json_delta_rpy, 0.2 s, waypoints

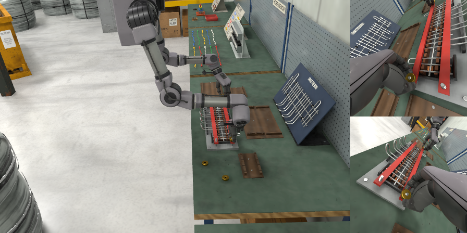R 421 -236 60, 0 0 -100, 0 100 0, 22, tips 13 28 124, 22 67 125, 5 64 125, -12 42 57, -27 39 52. L 426 229 59, 1 0 -100, -65 76 0, 23, tips 16 -28 124, 22 -66 126, 5 -65 125, -12 -42 57, -27 -39 52. Base. Camera 213 -1456 955, -5 85 -52, 100 1 -7

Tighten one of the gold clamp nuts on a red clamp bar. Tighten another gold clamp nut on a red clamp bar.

{"right": {"position": {"x": -2.2, "y": 0.6, "z": -1.0}, "rotation": {"roll": 0.0, "pitch": 0.0, "yaw": -17.5}, "grip": 0.07, "thumb": {"thumb_x": 4.0, "thumb_y": 11.8, "thumb_z": -3.1}, "index": {"index_x": 0.1, "index_y": -5.5, "index_z": -1.2}, "middle": {"middle_x": 0.0, "middle_y": -4.6, "middle_z": -1.6}, "ring": {"ring_x": 0.1, "ring_y": 0.1, "ring_z": -0.3}, "little": {"little_x": 0.3, "little_y": -0.4, "little_z": 0.4}}, "left": {"position": {"x": -0.9, "y": -0.8, "z": 0.0}, "rotation": {"roll": -0.1, "pitch": 0.7, "yaw": -17.5}, "grip": 0.08, "thumb": {"thumb_x": 0.0, "thumb_y": -13.7, "thumb_z": -3.9}, "index": {"index_x": -1.0, "index_y": 9.0, "index_z": -2.0}, "middle": {"middle_x": 0.0, "middle_y": 5.5, "middle_z": -1.9}, "ring": {"ring_x": 0.1, "ring_y": -0.1, "ring_z": -0.3}, "little": {"little_x": 0.2, "little_y": -0.1, "little_z": -0.3}}, "base": {"forward": -0.2, "left": -0.2, "turn_left": 0.0}}
